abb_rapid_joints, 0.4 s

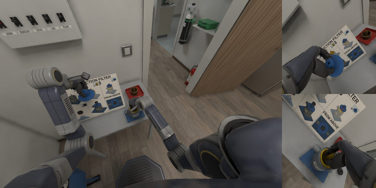R joints -6 10 -12 92 6 -64 -6, 493 -61 90, 1 0 -100, 92 40 1, 6, tips 15 35 124, 24 56 126, 6 56 125, -11 43 56, -22 42 51. L joints 1 41 0 106 1 -110 0, 523 200 332, 0 0 -100, -100 0 0, 26, tips 15 -25 124, 24 -66 126, 7 -66 125, -10 -43 56, -22 -42 51. Torso joints 695. Base. Camera 107 -19 750, 61 -16 -78, -25 -97 0
T_ROB_R: MoveAbsJ [-6.2,10.3,-11.5,91.5,5.6,-64.0,-6.4], vmax, fine, tool0;
T_ROB_R: g_MoveTo 6.0;
T_ROB_R: Set_thumb [15.2,35.0,124.2];
T_ROB_R: Set_index [23.9,55.5,125.9];
T_ROB_R: Set_middle [5.9,56.3,125.2];
T_ROB_R: Set_ring [-10.5,43.2,55.7];
T_ROB_R: Set_little [-22.0,42.3,50.9];
T_ROB_L: MoveAbsJ [0.9,41.3,-0.1,106.2,0.6,-110.4,-0.4], vmax, fine, tool0;
T_ROB_L: g_MoveTo 26.0;
T_ROB_L: Set_thumb [15.1,-25.0,124.2];
T_ROB_L: Set_index [24.4,-66.3,125.8];
T_ROB_L: Set_middle [6.5,-65.6,125.4];
T_ROB_L: Set_ring [-10.1,-42.8,55.9];
T_ROB_L: Set_little [-22.0,-41.9,50.5];
Set_torso [694.8];
Set_base [0.0,0.0,0.0];

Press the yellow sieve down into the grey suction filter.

T_ROB_R: MoveAbsJ [-6.3,10.7,-11.6,89.5,5.9,-63.2,-6.3], vmax, fine, tool0;
T_ROB_R: g_MoveTo 0.0;
T_ROB_R: Set_thumb [15.3,45.4,121.0];
T_ROB_R: Set_index [22.2,48.4,123.3];
T_ROB_R: Set_middle [6.0,53.0,122.8];
T_ROB_R: Set_ring [-10.8,43.5,55.4];
T_ROB_R: Set_little [-21.6,42.2,51.1];
T_ROB_L: MoveAbsJ [0.9,41.3,-0.1,106.1,0.6,-110.4,-0.4], vmax, fine, tool0;
T_ROB_L: g_MoveTo 11.5;
T_ROB_L: Set_thumb [17.3,-40.3,120.3];
T_ROB_L: Set_index [22.4,-55.5,122.8];
T_ROB_L: Set_middle [6.4,-60.0,123.1];
T_ROB_L: Set_ring [-10.2,-43.0,55.8];
T_ROB_L: Set_little [-21.7,-41.9,50.4];
Set_base [0.1,-0.1,0.0];
